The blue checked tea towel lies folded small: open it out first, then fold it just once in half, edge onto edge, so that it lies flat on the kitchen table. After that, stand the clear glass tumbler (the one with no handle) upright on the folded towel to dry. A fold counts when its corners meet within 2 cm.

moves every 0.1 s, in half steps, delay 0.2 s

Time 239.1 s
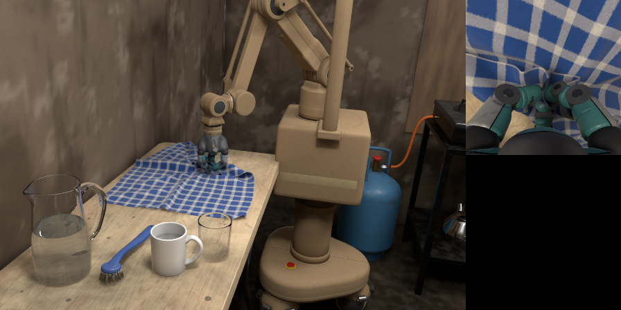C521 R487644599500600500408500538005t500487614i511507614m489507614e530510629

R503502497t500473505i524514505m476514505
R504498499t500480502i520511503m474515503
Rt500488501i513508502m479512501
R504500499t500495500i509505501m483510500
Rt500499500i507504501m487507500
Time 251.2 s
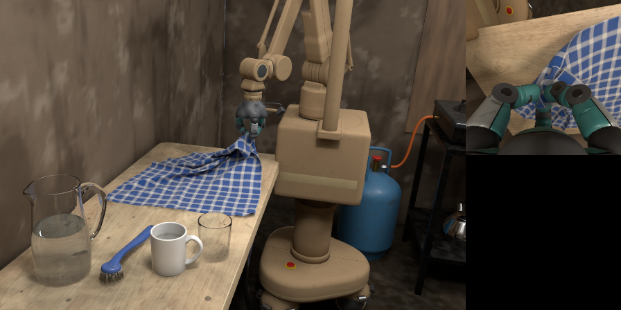C521 R519615604501600499422500437007t500485615i511506614m488507615e563485646

hold
hold
hold
hold
R496518493
R491538486
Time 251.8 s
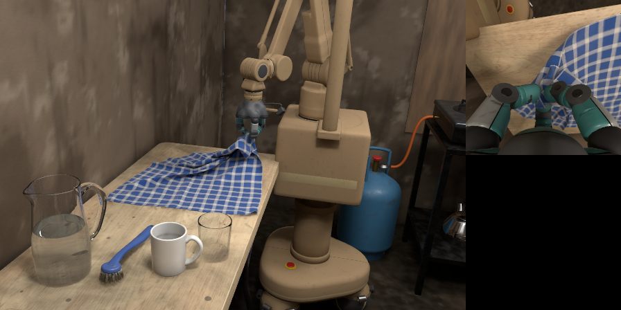C521 R519615604500600500423500436007t500485615i511506614m488507615e563485646

R490546479
R491544478
R494540472
R492538465
R494534460
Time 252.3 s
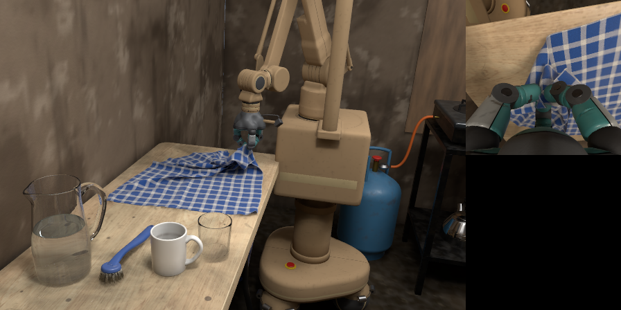C521 R517625600500600500423500436007t500485615i511506614m488507615e555490638

R494534458
R494530458
R494528458
R494526460
R495526462
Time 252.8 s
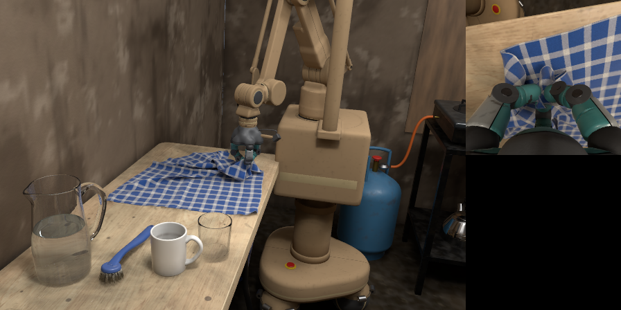C521 R515634588500600500423500436007t500485615i511506614m488507615e548500625

R494524466
R494520475
R497510486
hold
hold
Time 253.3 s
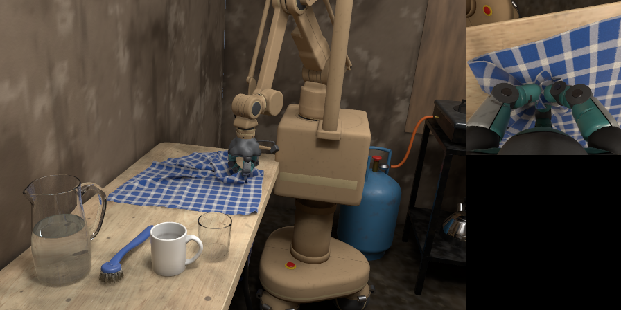C521 R513640580500600500423500436007t500485615i511506614m488507615e545505619

R500500500
Rt500508494i488493489m513492488
R500502500t500500499i496498496m505497495
R499502499t500484504i512507504m489507503
R500504497t500477504i523514505m477513504
R500504497t500474504i524514505m476514504
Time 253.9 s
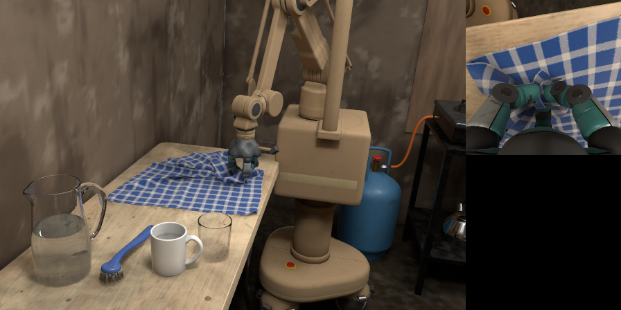C521 R513640580500600500423500436008t500484615i511507614m487507615e545506619

Rt500483502i519511503m481511503
R499502499
Rm493504501
R500500497t500499500m495503501
R500500497
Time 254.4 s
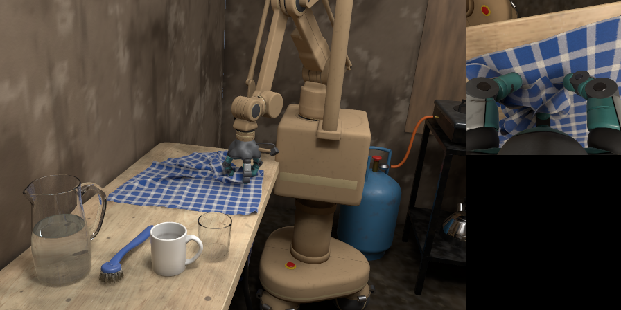C521 R513641579500600500423500436062t500458620i535520619m465520619e545506618

R500500497
hold
R499500499
hold
Rm500500501
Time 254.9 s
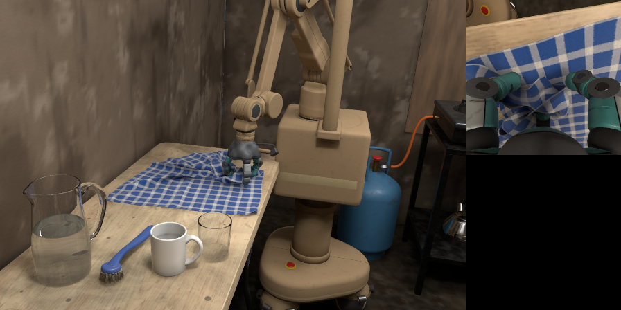C521 R513641579500600500423500436066t500457620i537521619m461522620e545507618

Rm501500500
hold
R500496500m501499500
R500478497
R499460496m501499500
R496448496
R494448494
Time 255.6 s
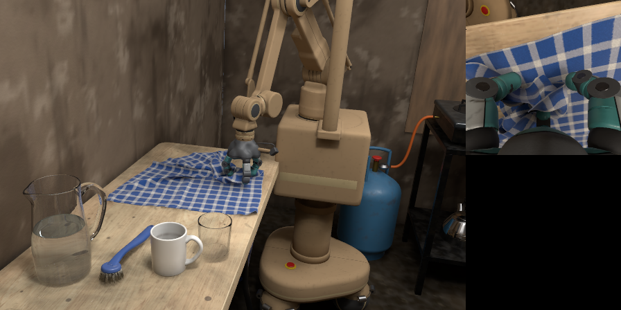C521 R513640578500600500423500436065t500457620i537521619m462522620e545506618

R496454496
R499462496
R499476499
R499490499
hold
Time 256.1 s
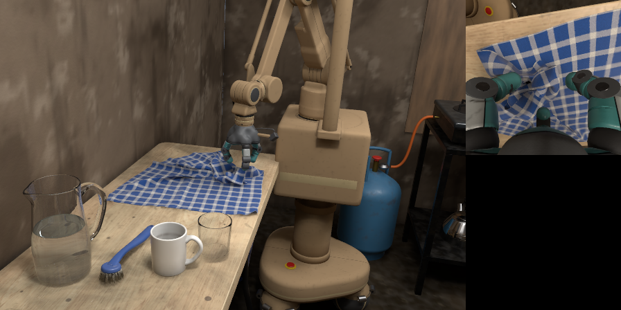C521 R512627577500600500423500436065t500457620i537521619m463522620e551497626

hold
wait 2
R469494506t500503500i497499500m503498500
R438488512t500502500i498499500m503498499
R417484517t500508498i490494497m511494496
R414484517t500502500i499499500m502499500
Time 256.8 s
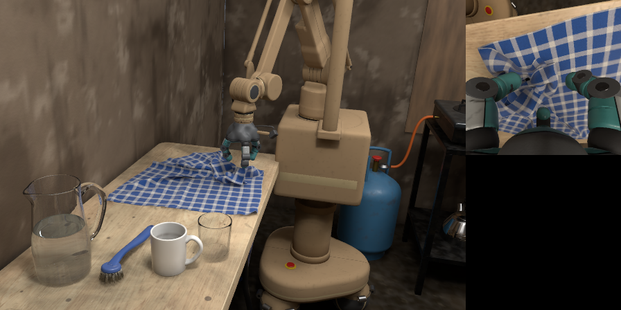C521 R508625578500600500423500436063t500458620i536521619m464521620e549497627

R410490518t500503499i497498499m503498499
R407496518t500508498i491495497m509495497
R406504520t500499501i501501501m498501501
R408510520
R410514521
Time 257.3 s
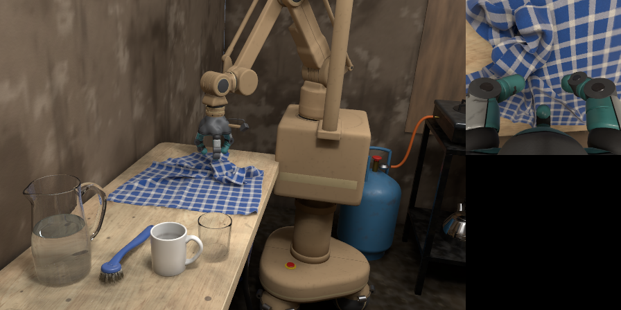C521 R487623582501600500423501436050t500464618i531518618m470517618e542500630

R408514523501502501500
R408514523
R411516520
R422524517
R439534514
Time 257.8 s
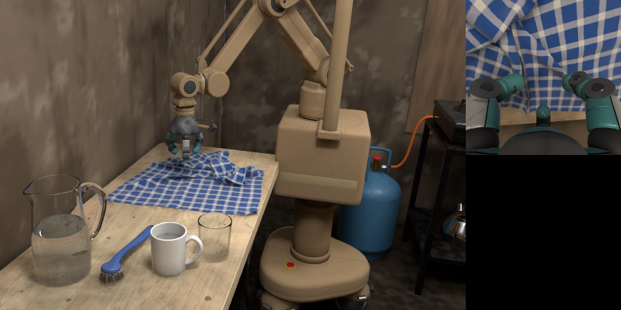C521 R460627588501600500422501437056t500462620i533519619m467519619e527511632

R463544509
R485550504
R496550501
R500544500
R500526500
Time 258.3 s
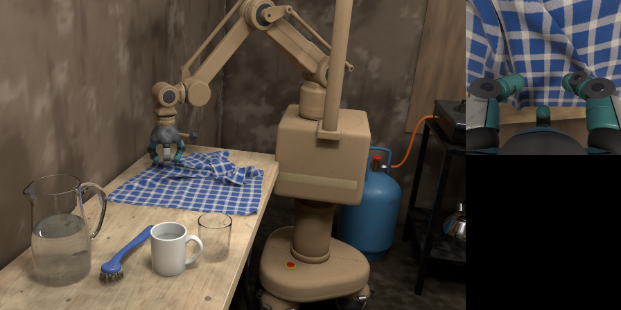C521 R449638591501600500422501437056t500461620i533519619m467519619e519522630

hold
hold
hold
R500500500
R500504500
R501506501
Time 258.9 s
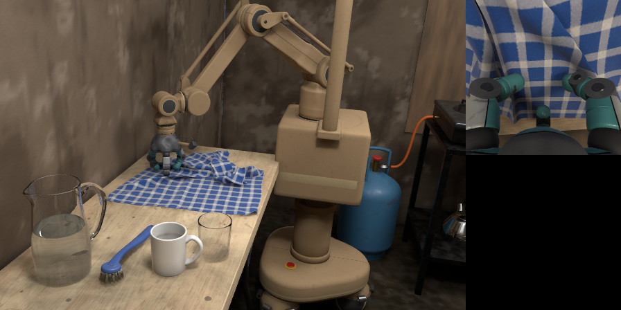C521 R449642591500600500422501437056t500461620i533519619m467519619e518524630

R501506501
R500506500
R500506500
R501506499
R501504499
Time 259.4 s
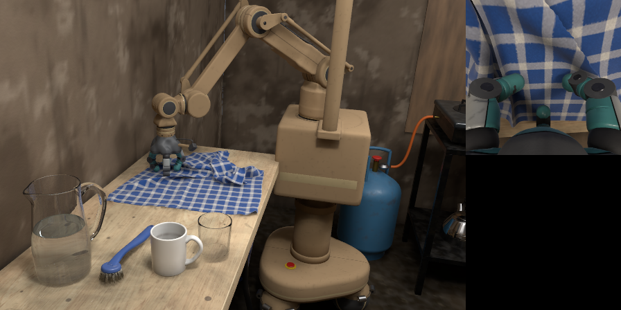C521 R449644591500600500422501437056t500461620i533519619m467519619e517525629

R500506500
R501506501
R500500500
hold
hold
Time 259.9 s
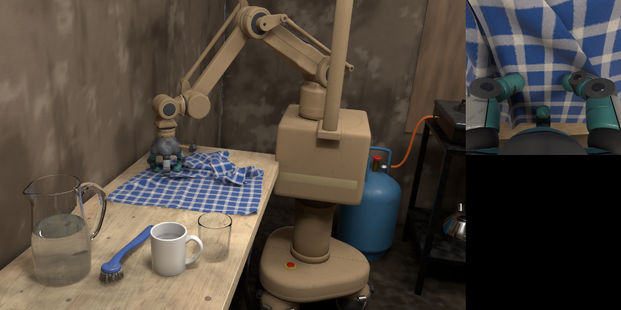C521 R449645591501600501422501437056t500462620i533519619m467519619e517526629

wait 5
R500502503t500500499
R494502509499494501500
R488502516499488501500
R482502519500484500500
R482502519500484500500
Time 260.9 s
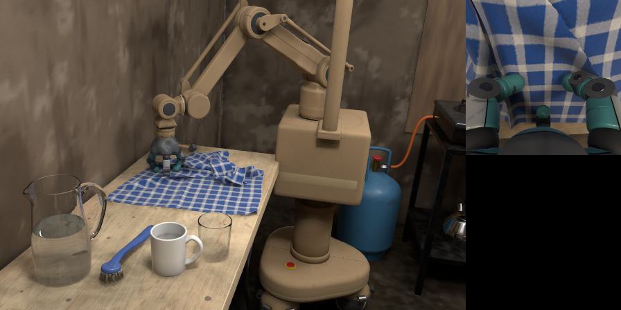C521 R448645592500600500425500434056t500462619i533519619m467519619e516526630

R482502519500484500500i498499499m502499499
R483502520500484500500t500503499i495497498m505497498
R483502520500484500500t500505499i492495497m508496497
R485502519500484500500
R489502511m504498499
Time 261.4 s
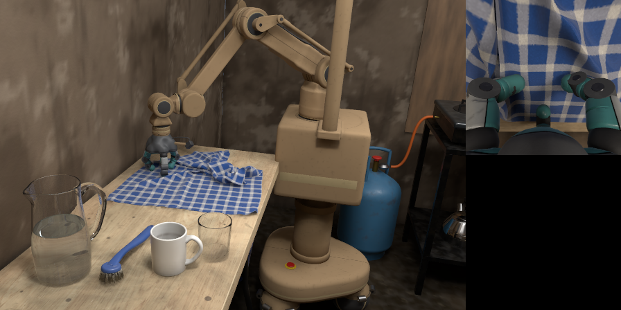C521 R443645597500600500435500424049t500464618i530517618m471517618e514527633

R494500506500496500500i499499500m501500500
R499500501t500499501i501501502m499501502
Ri502501502m498501502
Ri503501502m497501502
R500486500
R500470500
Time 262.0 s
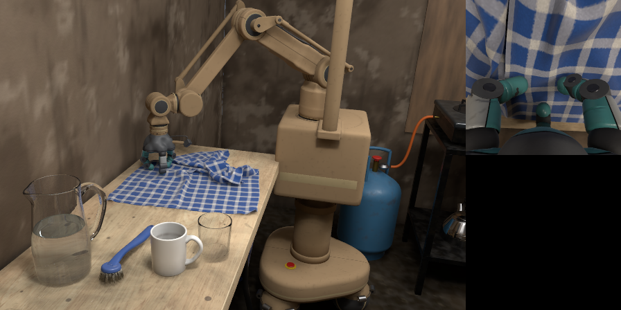C521 R442645598500600500439500421044t500467618i527516618m473516618e514527633

R501458501t500498501i503502501m496502501
R501454501t500496501i505503501m495503501
R500458500
R500466500
R500478500
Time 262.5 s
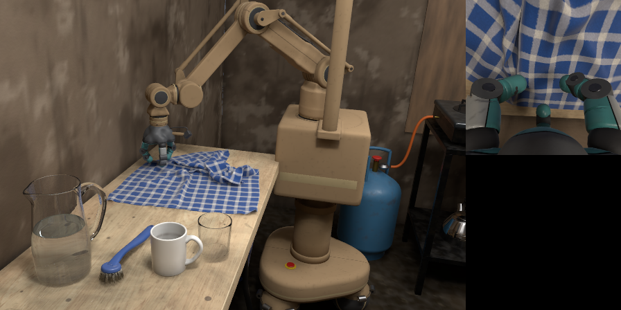C521 R442636598500600500439500421053t500463619i532518620m468518620e517521635

hold
hold
hold
R514494497500510503500
R525490494501520501500
R534488491500528500500
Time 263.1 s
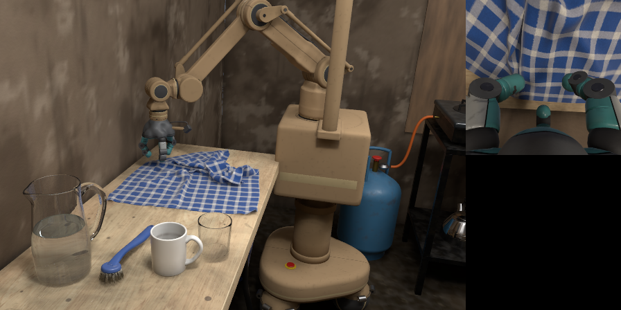C521 R442633598500600500439500421056t500462619i533519620m467519620e518519635

R535488490500532500500
R539486488500534500500
R541484489500534500500
R539486491500534500500
R538486490500532500500
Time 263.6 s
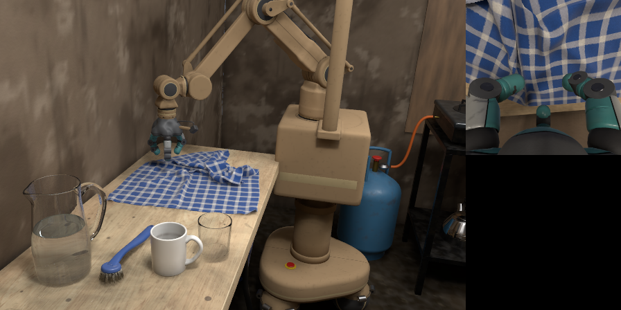C521 R450630596499600500421499438056t500462619i533519620m467519620e523514635

R538486490499532499500
R539486491499532499500
R539486491501534499500
R538486490501534499500
R538488490500532500500
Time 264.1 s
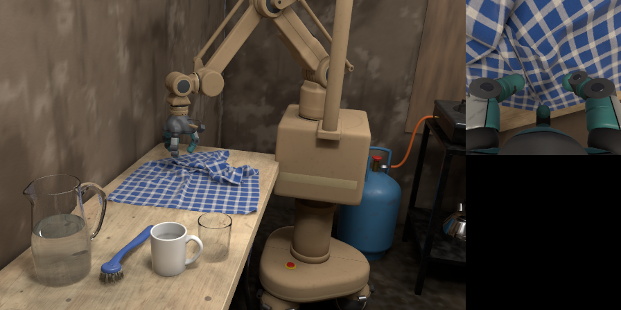C521 R461626593499600500406499467056t500462619i533519620m467519620e530507634

R538490490500532500500
R538492490500532500500
R537494491500532500500
R537494491500530500500
R537494491500530500500
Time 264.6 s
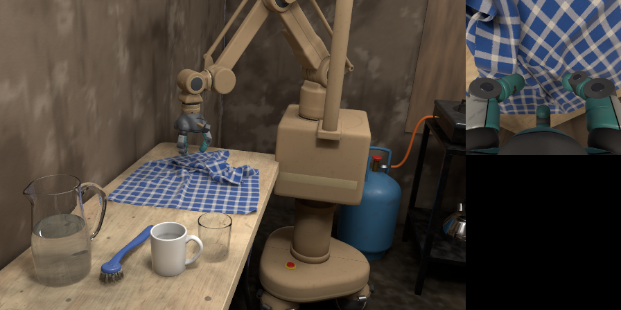C521 R471624590499600501400500497056t500462619i533519620m467519620e535503633

R537498491500530500500
R537498491500530500500
R537498491500530500500
R538498490499530499500
R538498490499530499500
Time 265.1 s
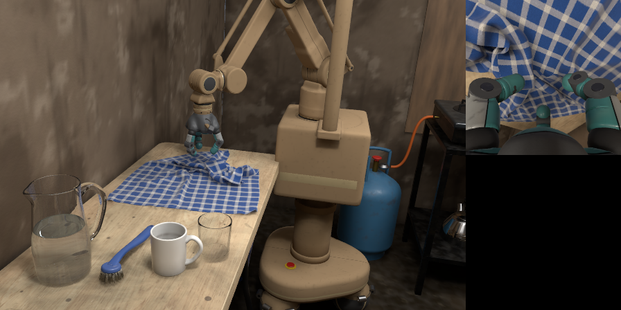C521 R480623588499600501403499524056t500462619i533519620m467519620e540500632

R537496491500530500500
R537496491500530500500
R537498491500530500500
R537498491500530500500
R537498491500528500500
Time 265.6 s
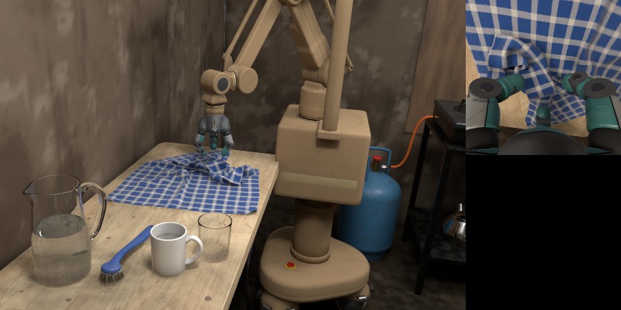C521 R489622585499600501412499548056t500462619i533519620m467519620e544498632

R530498492500524500500
R523498494501518499500
R513498498500510497500
hold
R500500500
